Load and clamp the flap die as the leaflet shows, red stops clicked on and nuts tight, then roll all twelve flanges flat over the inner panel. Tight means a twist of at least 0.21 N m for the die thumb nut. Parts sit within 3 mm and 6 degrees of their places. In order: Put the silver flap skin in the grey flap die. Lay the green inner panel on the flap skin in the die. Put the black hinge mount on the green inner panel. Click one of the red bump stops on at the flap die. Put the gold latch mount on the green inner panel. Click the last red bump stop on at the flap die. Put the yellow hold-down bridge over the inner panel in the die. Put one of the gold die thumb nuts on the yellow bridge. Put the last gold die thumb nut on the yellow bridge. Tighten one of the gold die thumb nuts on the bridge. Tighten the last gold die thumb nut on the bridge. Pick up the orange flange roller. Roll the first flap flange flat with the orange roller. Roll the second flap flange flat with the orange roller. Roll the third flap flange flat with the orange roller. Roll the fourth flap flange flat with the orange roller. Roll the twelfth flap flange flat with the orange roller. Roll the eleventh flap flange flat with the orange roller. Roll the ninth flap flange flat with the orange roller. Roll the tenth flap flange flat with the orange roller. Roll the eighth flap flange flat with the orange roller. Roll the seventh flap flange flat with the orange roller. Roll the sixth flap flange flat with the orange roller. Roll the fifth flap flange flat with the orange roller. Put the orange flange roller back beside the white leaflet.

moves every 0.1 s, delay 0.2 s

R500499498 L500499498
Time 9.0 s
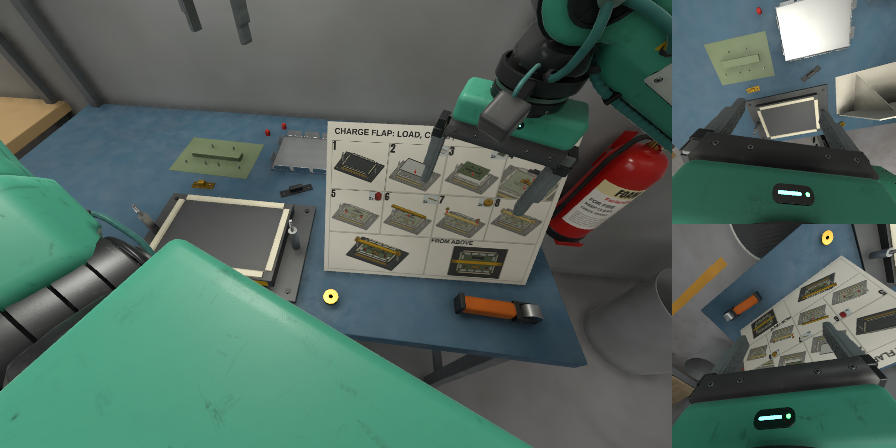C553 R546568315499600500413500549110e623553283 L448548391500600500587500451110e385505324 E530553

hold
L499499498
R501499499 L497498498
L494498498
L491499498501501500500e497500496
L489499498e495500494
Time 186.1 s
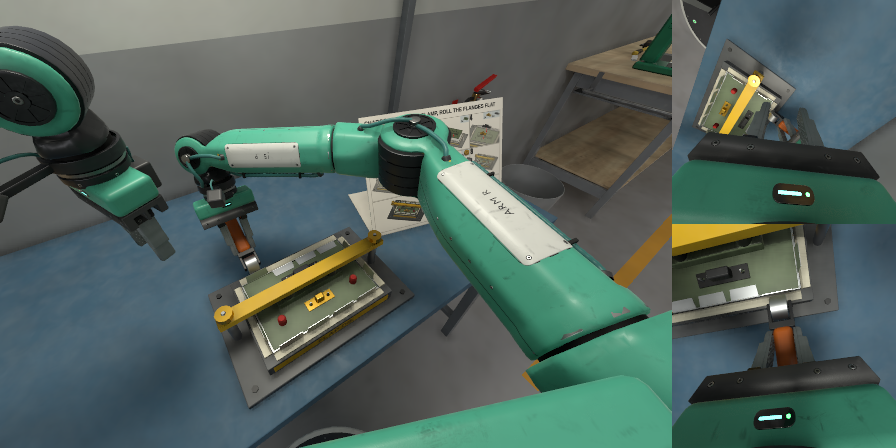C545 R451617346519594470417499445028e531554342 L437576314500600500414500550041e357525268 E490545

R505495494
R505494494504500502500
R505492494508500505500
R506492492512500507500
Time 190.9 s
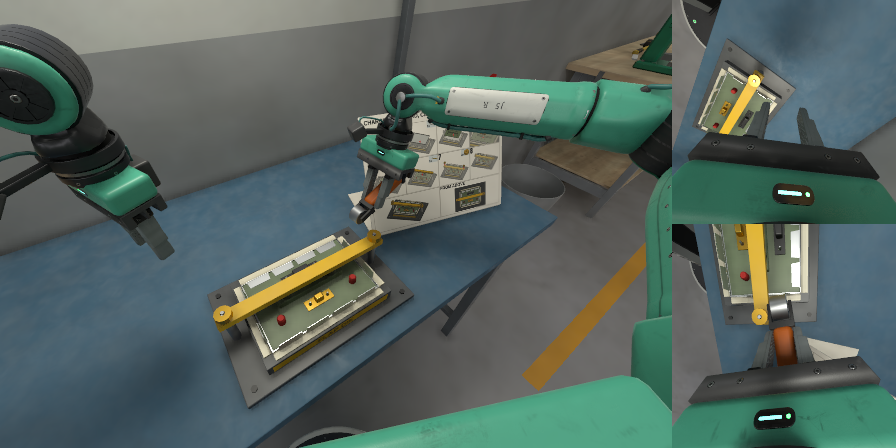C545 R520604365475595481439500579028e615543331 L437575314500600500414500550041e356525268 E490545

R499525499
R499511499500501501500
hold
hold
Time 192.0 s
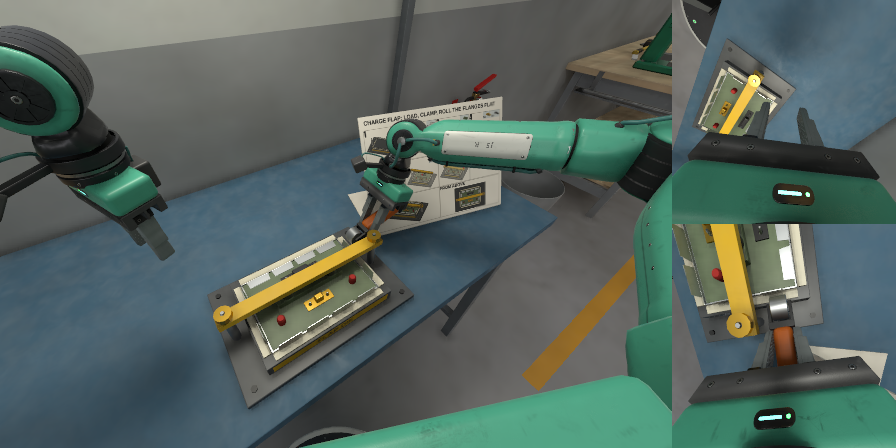C545 R519616365470593480445500583028e616549332 L437576314499600500414500550041e356526268 E490545

R495498496501500498500
R491498494502500496500
R491496494502500497500
R493495495502500499500
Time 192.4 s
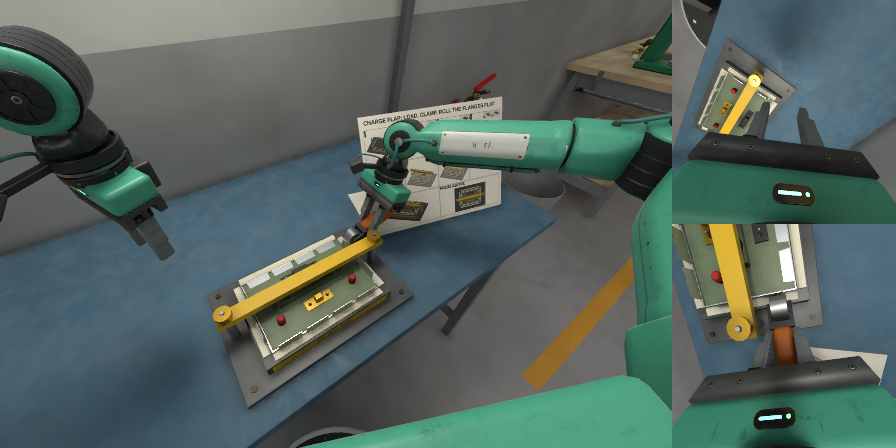C545 R517617364473594482445500583028e614548333 L437575314499600500414499550041e356526268 E490545

R494494496503500497500
R494493496505500492500
R491491494507500489500
R490491493509500486500
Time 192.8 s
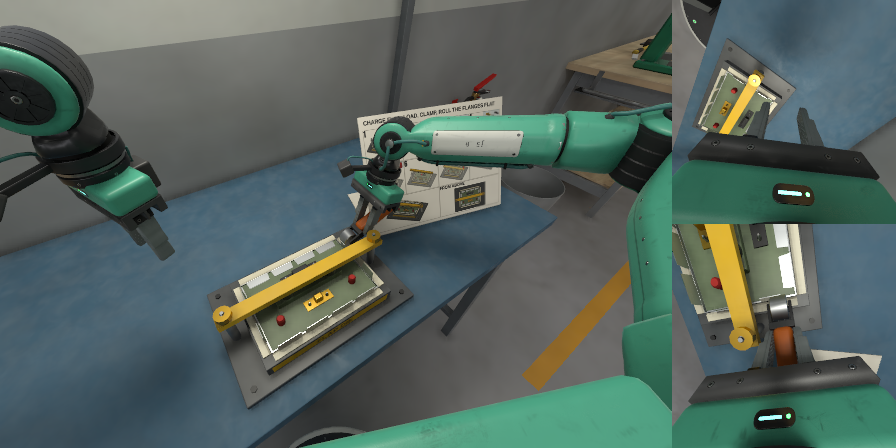C545 R515615363480597487445500583028e610545334 L437575314499600500414499550041e355526268 E490545

R492491494510500484500e470474509
R491492493510500485500
R491492493510500485500
R491493493511500484500
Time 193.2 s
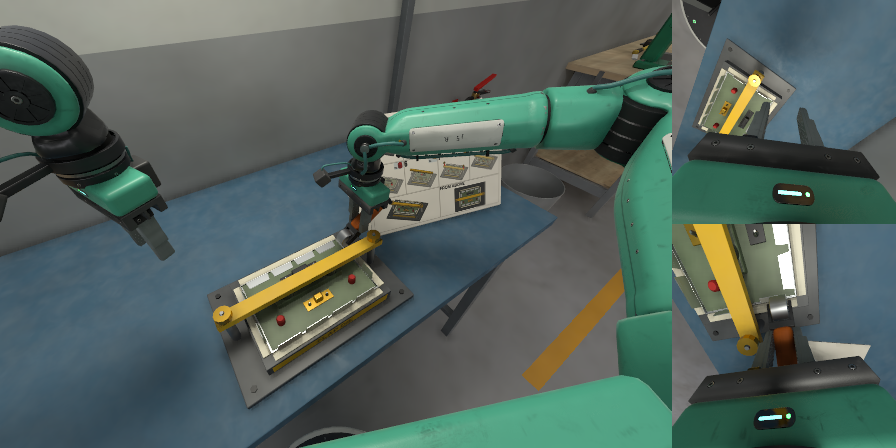C545 R512612362501600501445500583028e599535338 L437575314499600500414499550041e356525268 E490545

R491494493511500484500
R490495492510500484500
R492496493511500484500
R491496493511500484500
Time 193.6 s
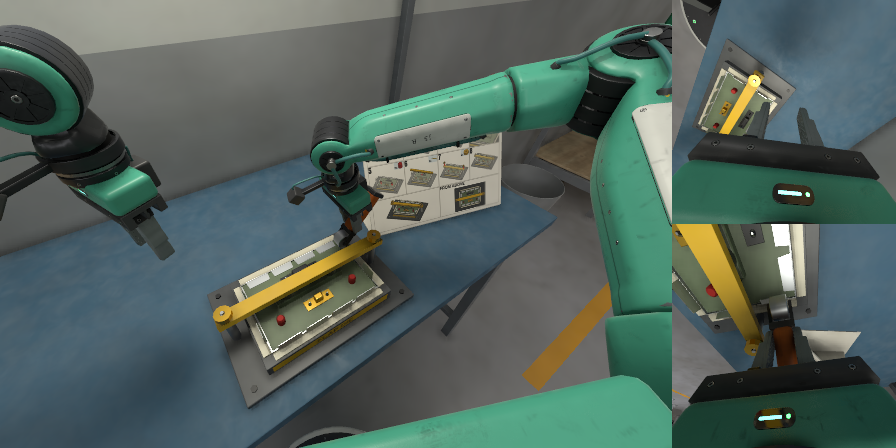C545 R509609359525595517445500583028e583527340 L437575314499600500414499550041e356525268 E490545

R492498493510500484500
R492497494510500484500
R492499494510500486500
R493501494508500488500e461497498
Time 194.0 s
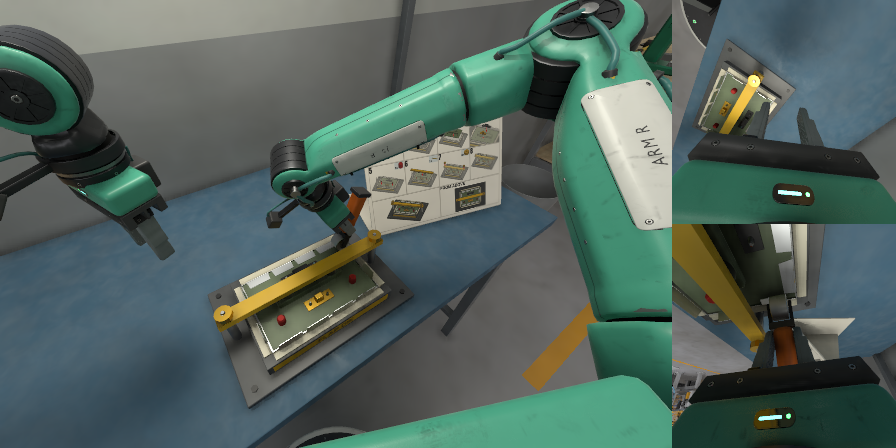C545 R506608357546583531445500583028e564522341 L437575314499600500414500550041e356525268 E490545

R495502496506500491500
R496502496503499495500
R498504497501500498500
R501504499500500500500
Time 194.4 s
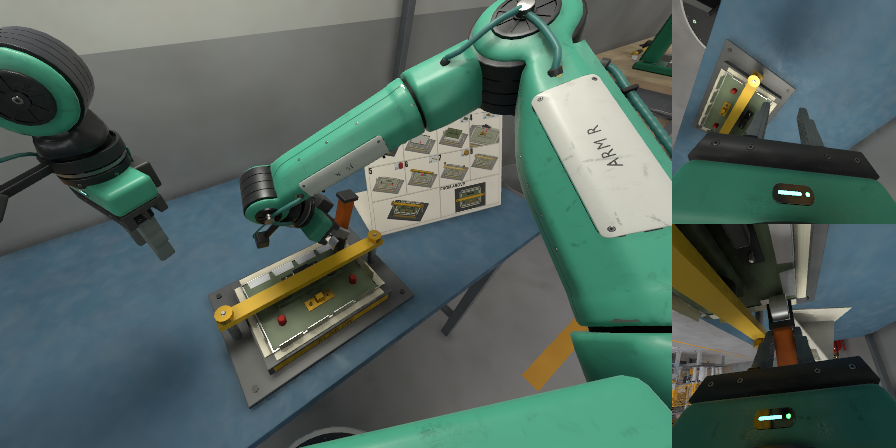C545 R503609356557573538444500583028e552521340 L437576315500600500414500550041e357526269 E490545

R505501502498500503500
R511498505495500507500
R515496507492500511500
R516493507491500514500
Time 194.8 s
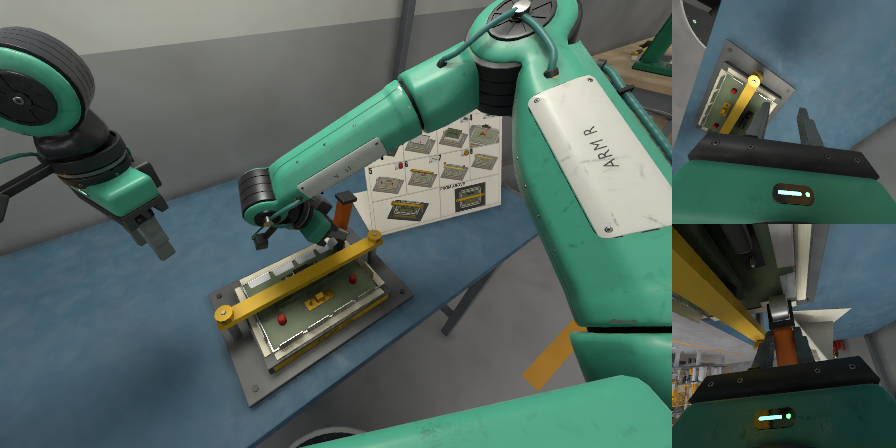C545 R505609356554576536444500583028e556521340 L437576315500600500414500550041e357526269 E490545

R512483504493500512500
R507472499494500509500
R508461493493500510500
R515455488491500514500
